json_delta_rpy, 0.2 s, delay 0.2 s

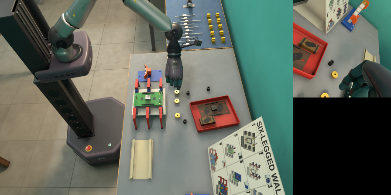R 563 -260 117, -1 -1 -100, -17 -98 1, 17, tips 15 24 124, 15 69 126, 7 43 74, -10 40 66, -22 39 60. Base. Camera 426 -919 972, -2 58 -81, 98 -13 -12

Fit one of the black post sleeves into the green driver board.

{"arm": {"position": {"x": 44.2, "y": 5.2, "z": -16.8}, "grip": 0.17}}
